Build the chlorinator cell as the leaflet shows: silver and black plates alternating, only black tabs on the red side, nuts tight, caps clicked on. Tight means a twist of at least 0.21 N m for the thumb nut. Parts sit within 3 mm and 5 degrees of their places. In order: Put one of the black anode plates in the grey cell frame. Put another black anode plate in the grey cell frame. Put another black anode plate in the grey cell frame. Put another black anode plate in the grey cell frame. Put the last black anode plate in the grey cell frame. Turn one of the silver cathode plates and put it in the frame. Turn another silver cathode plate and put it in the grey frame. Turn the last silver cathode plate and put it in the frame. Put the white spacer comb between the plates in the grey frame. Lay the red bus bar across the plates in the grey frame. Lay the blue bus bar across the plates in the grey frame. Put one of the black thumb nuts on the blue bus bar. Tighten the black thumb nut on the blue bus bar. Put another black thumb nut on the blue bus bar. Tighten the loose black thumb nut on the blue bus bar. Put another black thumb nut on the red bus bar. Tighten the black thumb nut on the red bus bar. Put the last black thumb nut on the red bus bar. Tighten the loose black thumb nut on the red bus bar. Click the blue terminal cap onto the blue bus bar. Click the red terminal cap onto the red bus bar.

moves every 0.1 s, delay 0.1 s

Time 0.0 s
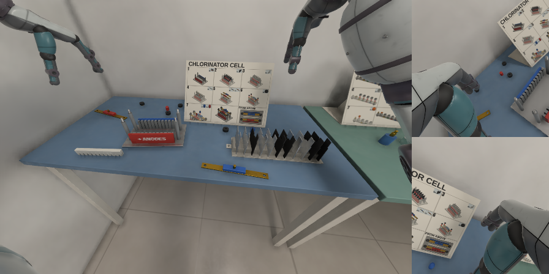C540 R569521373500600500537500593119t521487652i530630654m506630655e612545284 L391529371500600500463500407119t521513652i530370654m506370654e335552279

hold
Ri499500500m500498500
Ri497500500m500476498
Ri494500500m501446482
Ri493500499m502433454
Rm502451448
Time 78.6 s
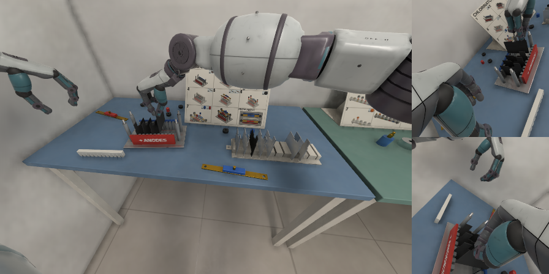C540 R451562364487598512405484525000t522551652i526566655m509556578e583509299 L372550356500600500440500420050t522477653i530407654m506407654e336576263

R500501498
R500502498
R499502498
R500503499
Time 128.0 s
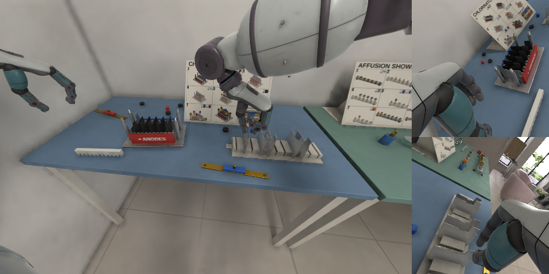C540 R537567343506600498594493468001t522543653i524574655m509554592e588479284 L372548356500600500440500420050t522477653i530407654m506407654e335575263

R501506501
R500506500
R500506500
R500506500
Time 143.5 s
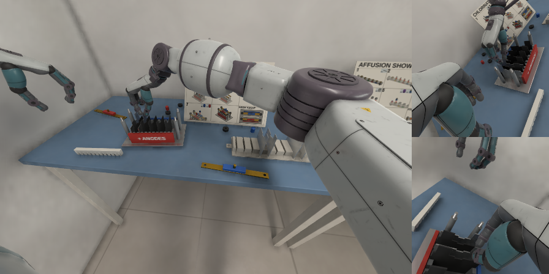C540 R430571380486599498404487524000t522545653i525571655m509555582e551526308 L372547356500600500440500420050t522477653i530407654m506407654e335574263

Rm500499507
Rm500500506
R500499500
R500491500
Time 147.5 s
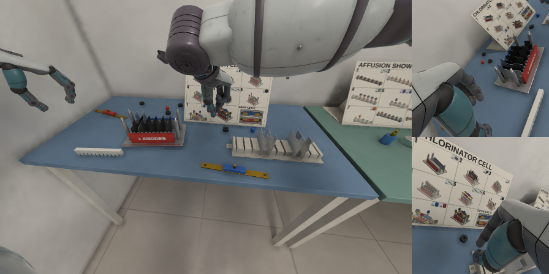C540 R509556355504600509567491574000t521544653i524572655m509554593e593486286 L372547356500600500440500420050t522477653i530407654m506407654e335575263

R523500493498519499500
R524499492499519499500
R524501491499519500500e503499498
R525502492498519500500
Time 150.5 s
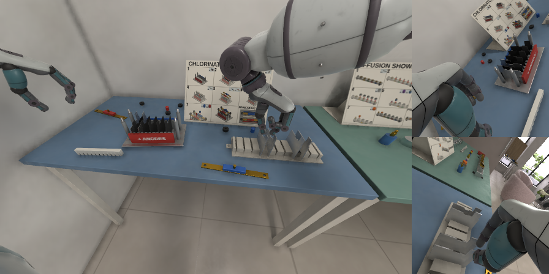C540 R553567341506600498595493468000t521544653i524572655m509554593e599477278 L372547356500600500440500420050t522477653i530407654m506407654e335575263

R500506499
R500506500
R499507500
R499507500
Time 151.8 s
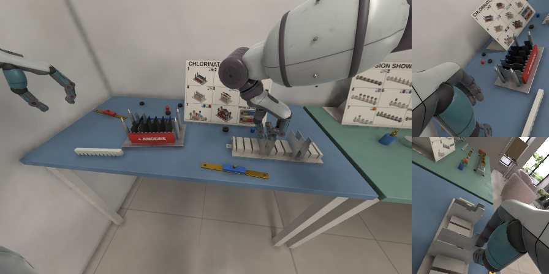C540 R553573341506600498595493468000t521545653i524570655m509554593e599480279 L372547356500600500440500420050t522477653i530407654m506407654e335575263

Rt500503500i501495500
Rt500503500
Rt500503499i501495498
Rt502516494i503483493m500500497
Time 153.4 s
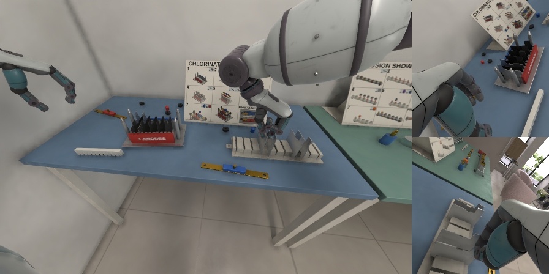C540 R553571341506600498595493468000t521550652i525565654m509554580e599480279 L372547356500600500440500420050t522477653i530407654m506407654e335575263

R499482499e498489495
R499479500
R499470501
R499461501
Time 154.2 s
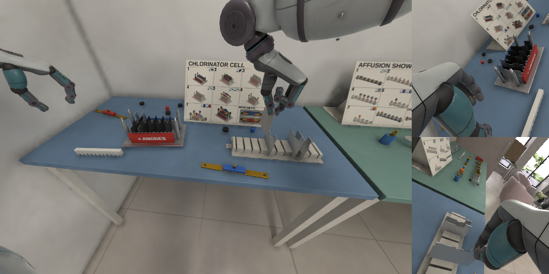C540 R552546342506600498595493469000t521550652i525565654m509555579e597468272 L372547356500600500440500420050t522477653i530407654m506407654e335575263

R478486507500483499500
R477494507501481500500
R477500507501480500500e492495501
R476500507501480500500
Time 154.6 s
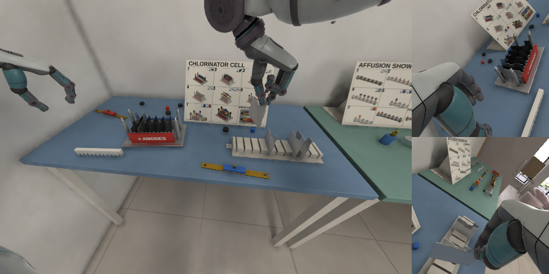C540 R543540345507600500600493494000t521550652i525565654m509555579e594465272 L372547356500600500440500420050t522477653i530407654m506407654e336574263

R476500508501481500500
R476499508501481500500
R476499508501481500500
R476499507501480500500
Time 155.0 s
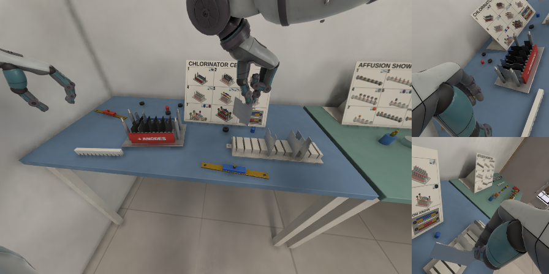C540 R533540348508600502597492521000t521550652i525565654m509555579e590464273 L372547356500600500440500420050t522477653i530407654m506407654e335574263

R476499506501480500500
R476500506501481500500e502506504
R476500508501481501500e506514507
R477500508501480501500
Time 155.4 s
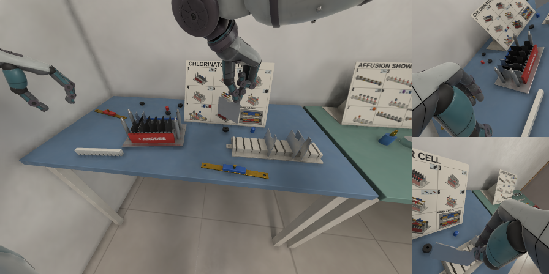C540 R523540351508600505588491547000t521550652i525565654m509555579e589465275 L372547356500600500440500420050t522477653i530407654m506407654e336575263

R477500508501480501500
R477499507501481501500e506514507
R476499507501481501500t507530487i506470485m500501499e509522510
R477499508501481501500
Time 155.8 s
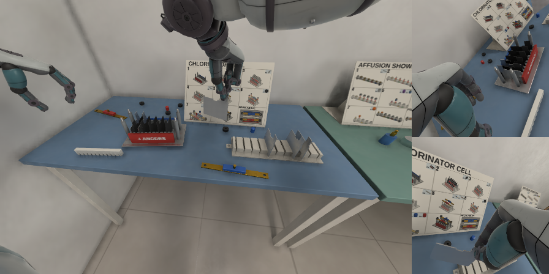C540 R513540354506600507571491569000t521550652i525565654m509555579e591470278 L372547356500600500440500420050t522477653i530407654m506407654e336575264

R477500508501480501500e508521509
R476499507501480501500e509525511
R477499506501480501500
R477499507501481501500
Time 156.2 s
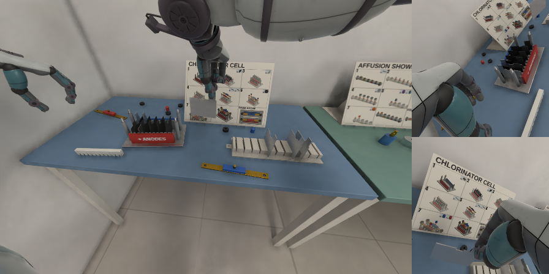C540 R503540358503600509549491587000t521550652i525565655m509556578e594479282 L372548356500600500440500420050t522477653i530407654m506407654e336575263

R477499507501481501500
R477499507501481501500
R478500508501480501500
R478500509501480502500
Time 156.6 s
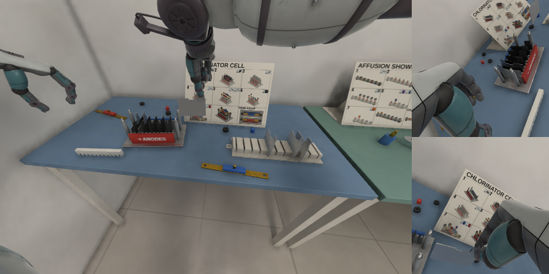C540 R494540361501599510524490597000t521550652i525565655m509556578e594484284 L372548356500600500440500420050t522477653i530407654m506407654e336575263

R477501509500480502500e501512504
R476500509500481502500
R476500508501481501500
R476498508501480502500
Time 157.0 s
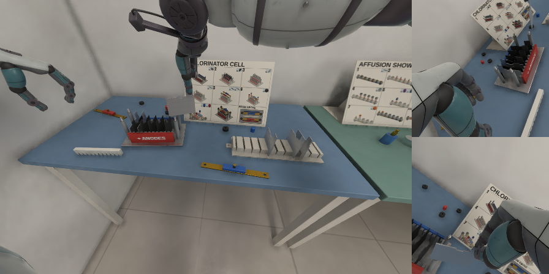C540 R484538364497599510496490599000t521550652i525565655m509556578e594487286 L372546355500600500440500420050t522477653i530407654m506407654e335574263

R478499508500480502500
R479500509500481502500e497513507
R477500509500481502500
R476499509501481502500
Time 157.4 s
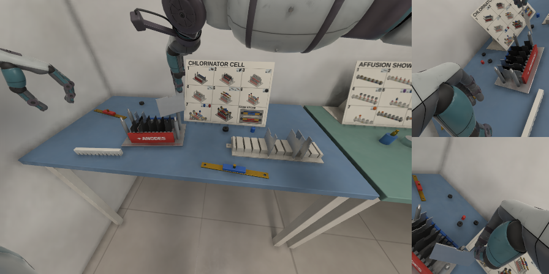C540 R474538367494599509469489595000t521550652i525565655m509556578e592493289 L372547356500600500440500420050t522477653i530407654m506407654e335574263

R476500508500480501500
R477500509500480501500
R477499509500481502500e486515511
R477499509500481502500e485509509
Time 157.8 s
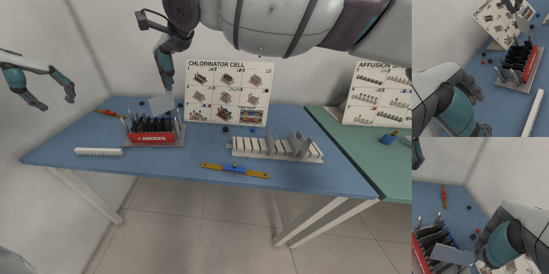C540 R464538371490599507444489582000t521550652i525565655m509556578e588500294 L372547356500600500440500420050t522477653i530407654m506407654e335574263

R477498508500481501500
R477499508500480501500
R477500508500480501500e477521513
R478501509500481502500
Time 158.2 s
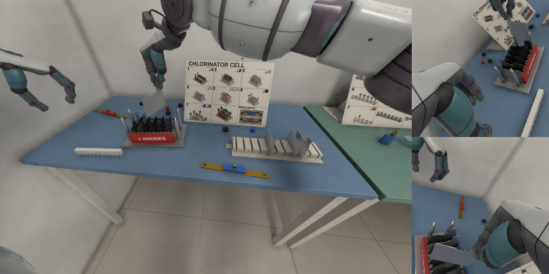C540 R455538374488599504424488563000t521550652i525565655m509556578e580506299 L372547356500600500440500420050t522477653i530407654m506407654e335574263

R477500508500481501500e471512511
R477500508500481501500e467505510
R475499509500481500500t508530486e462500509
R476500509500482501500e460499508
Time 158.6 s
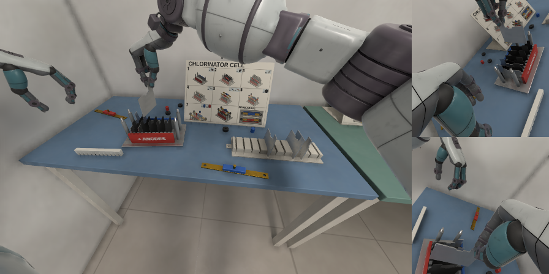C540 R445539378486599500409487540000t521550652i525565655m509556578e568512303 L372548356500600500440500420050t522477653i530407654m506407654e336576263

R483511507499486500500e471501505
R490510505500492501500e485494501
R498518501e496499500
R499510500 Le500498499
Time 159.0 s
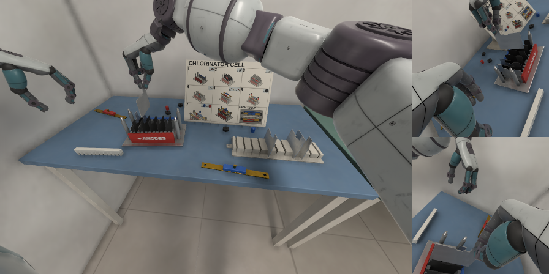C540 R439542380486599497404487524000t521550652i525565655m509556578e556511305 L372548356500600500440500420050t522477653i530407654m506407654e336575263

R501510499e502500500
R500511500 Le499504503
Re500494499
R500505499 Le499504502
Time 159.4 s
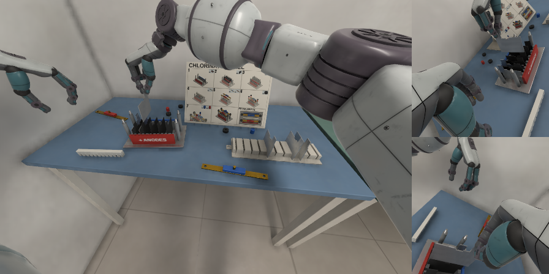C540 R439547380486599498404487524000t521550652i525565655m509556578e557511306 L372549356500600500440500420050t522477653i530407654m506407654e336575263

Re499495499
Le499504502
Re499495499
Le499504502
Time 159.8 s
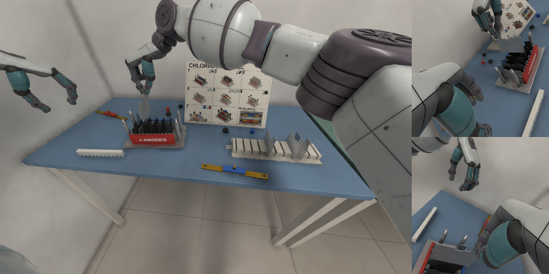C540 R439547380486599498404486524000t521550652i525565655m509556578e556512306 L372548356500600500440500420050t522477653i530407654m506407654e336575263

Re499495499
Le499504502
Re499495499
Le499504502
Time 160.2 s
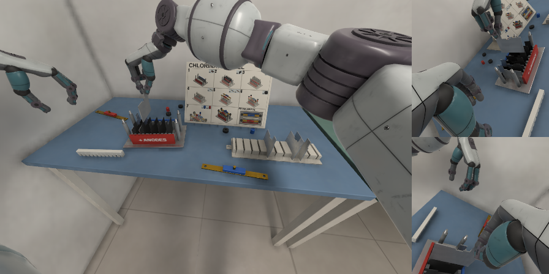C540 R439547380486599498404486524000t521550652i525565655m509556578e557511306 L372548356500600500440500420050t522477653i530407654m506407654e336575263

Re499496500
hold
hold
hold
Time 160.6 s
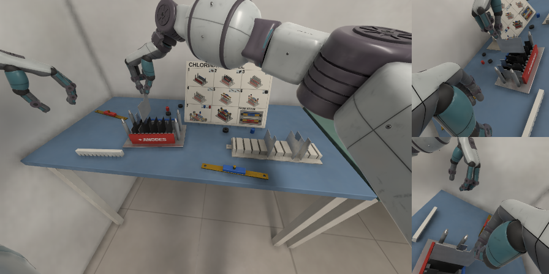C540 R439547380486599498404487524000t521550652i525565655m509556578e557512305 L372549356500600500440500420050t522477653i530407654m506407654e336575263

hold
R500503501500499499500
R499505502501499499500
R499508502501499499500
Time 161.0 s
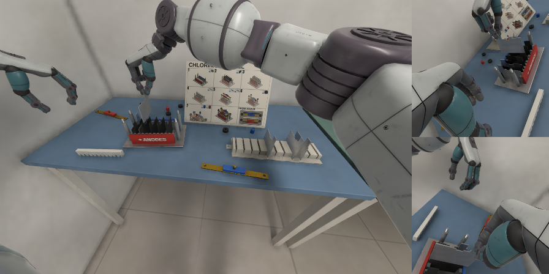C540 R439548380486599498404487524000t521550652i525565655m509556578e556512306 L372549356500600500440500420050t522477653i530407654m506407654e336576263

R499511501501499499500
R499512500
R499512499
R500512500t509530486i506470485
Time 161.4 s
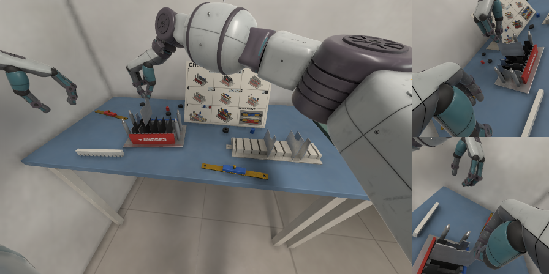C540 R438552381487599499403488523000t521550652i525565655m509556578e555514306 L372549356500600500440500420050t522477653i530407654m506407654e336576263

R500512500
R500512500
R500511500e501502500
R500509500
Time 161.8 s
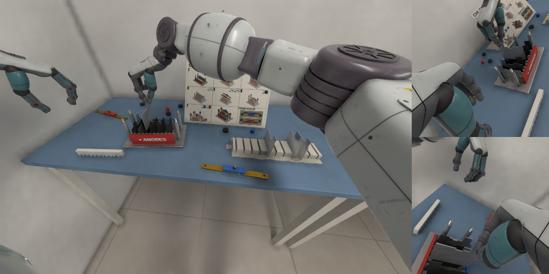C540 R438557381487599499403488523000t521550652i525565655m509556578e556517307 L372549356500600500440500420050t522477653i530407654m506407654e336576263

R500506500
hold
hold
hold
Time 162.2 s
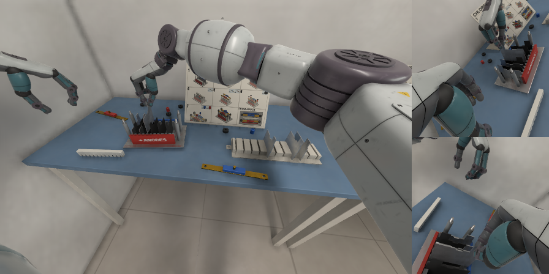C540 R438560381487599499403488523000t521550652i525565655m509556578e556519307 L372550356500600500440500420050t522477653i530407654m506407654e336576263

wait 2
R500500500
hold
R501501500
R501503500
R501504500
R501504500
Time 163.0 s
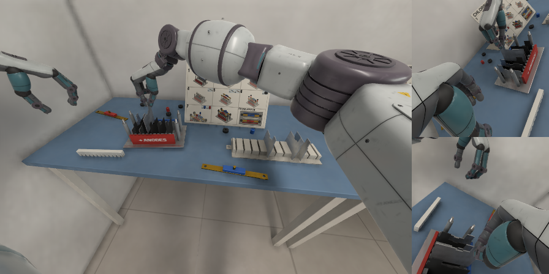C540 R438561381487599499403488523000t521550652i525565655m509556578e557519307 L372550356500600500440500420050t522477653i530407654m506407654e336576263

R501503500
R500504500
R500505500
R500505500
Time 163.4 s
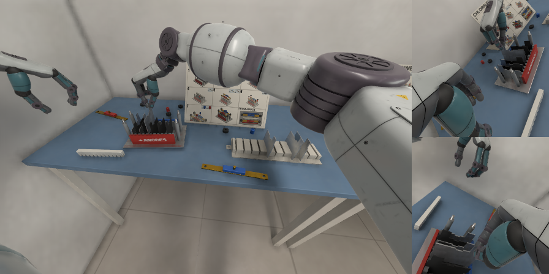C540 R439562381487599499403488523000t521550652i525565655m509556578e557520307 L372550356500600500440500420050t522477653i530407654m506407654e336576263

R500505499
R500505499
R500506500
R500505500
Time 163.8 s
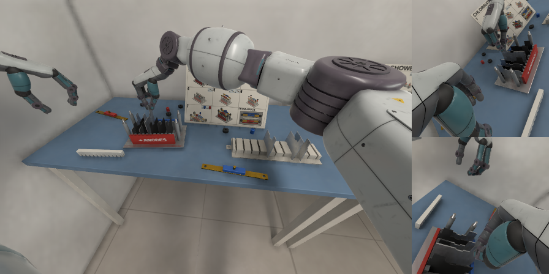C540 R439565381487599499403488523000t521550652i525565655m509556578e557522307 L372550356500600500440500420050t522477653i530407654m506407654e336576263

R500505500
R500505500
R500506500
R500506500
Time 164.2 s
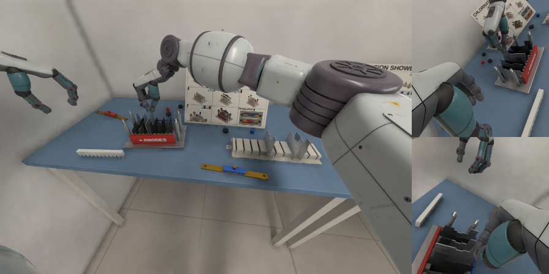C540 R439567381487599499403488523000t521550652i525565655m509556578e558523307 L372550356500600500440500420050t522477653i530407654m506407654e336576263

R500506500
R500506500
R500506499e501499500
R501505500
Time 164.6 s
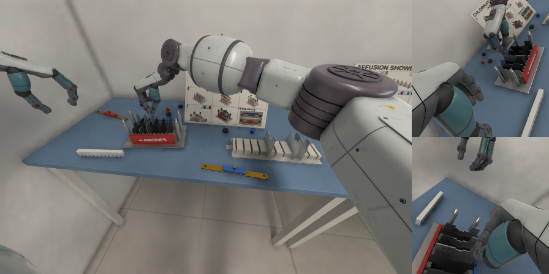C540 R439570381487599499403488523000t521550652i525565655m509556578e558525307 L372550356500600500440500420050t522477653i530407654m506407654e336576263

R501505500
R500506500
R499506500
R500506500
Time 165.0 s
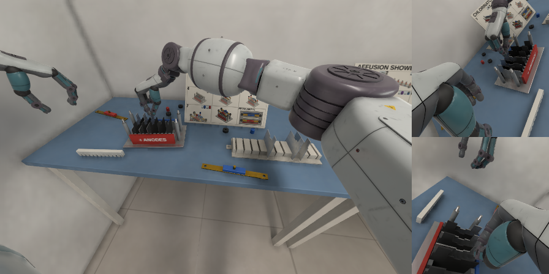C540 R439572381487599499403488523000t521550652i525565655m509556578e558525307 L372549356500600500440500420050t522477653i530407654m506407654e336576263

R500504500t510530486
R500502500
hold
hold
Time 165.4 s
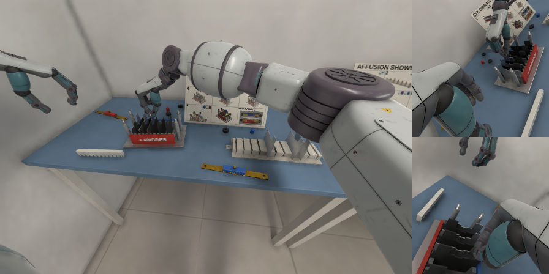C540 R438573381487599499403488523000t522550652i525565655m509556578e558526307 L372549356500600500440500420050t522477653i530407654m506407654e336576263

Rt505516494i503484494
Rt501500500i500499500
Rt500499500i500501500
hold
Rt501500499i500500499
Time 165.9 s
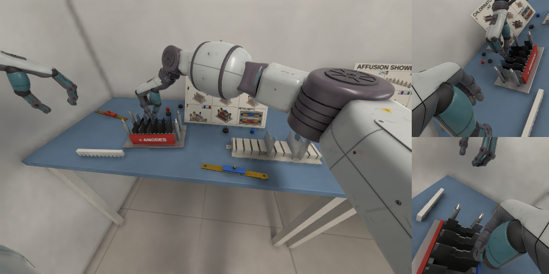C540 R438573381487599499403488523000t521548653i525567655m509556578e558526307 L372549356500600500440500420050t522477653i530407654m506407654e336576263

Rt501499500i500500499
Rt501497500i500503500
Ri499503500
hold
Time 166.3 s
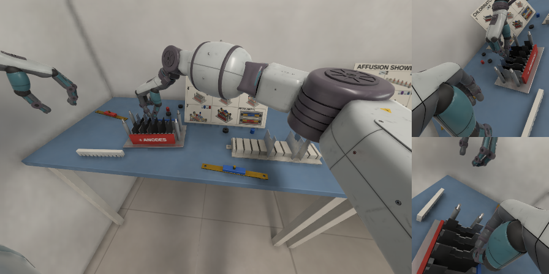C540 R438574381487599499403488523000t522546652i525569655m509556578e558526307 L372549356500600500440500420050t522477653i530407654m506407654e336576263

Rt500499500i499502500m500500502
Rm500499509
Rm500499506
Rt500499501i500501500m500499509
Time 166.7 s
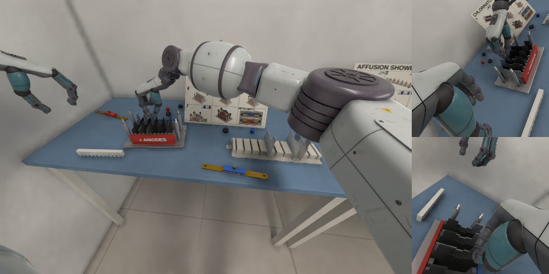C540 R438573381487599499403488523000t522545652i524572655m509555583e558526307 L372549356500600500440500420050t522477653i530407654m506407654e336576263

Rm500501505
hold
R500495500m499500504
R500487500
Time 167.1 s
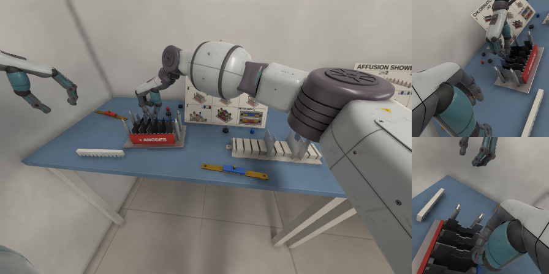C540 R438573381487599499403488523000t522544653i524572655m509555590e558526307 L372549356500600500440500420050t522477653i530407654m506407654e336576263

R500475500
R500465500500501499500m500500501e499477498
R506465498500506499500 Le500501501
R515474495500513499500
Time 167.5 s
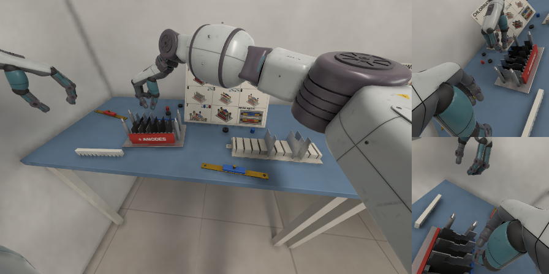C540 R438560380488599499404488524000t522544653i524572655m508554593e557519306 L372547356500600500440500420050t522477653i530407654m506407654e335574263

R524483493501517500500
R527496490500518500500
R526499491500519501500
R524500492500519500500
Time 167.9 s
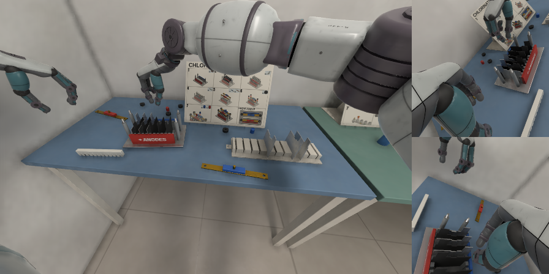C540 R448556378489599502412489546000t522544653i524572655m508554593e569507302 L372549356500600500440500420050t522477653i530407654m506407654e336576263

R524500491500518500500
R524500491500518500500
R525501491500519499500
R525500492500519499500e511470483
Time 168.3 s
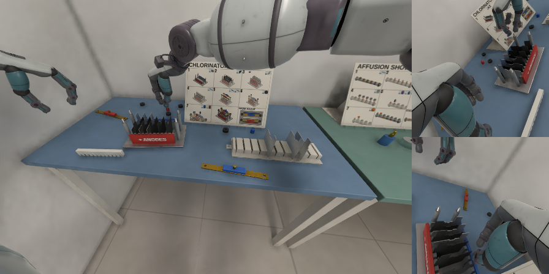C540 R458557374489599505427488568000t522544653i524572655m508554593e579492295 L372549356500600500440500420050t522477653i530407654m506407654e336576263

R524500492499519499500e514483487
R524501492499519499500e515493491
R525500492500519499500e516497492
R525500491500519499500e517503493
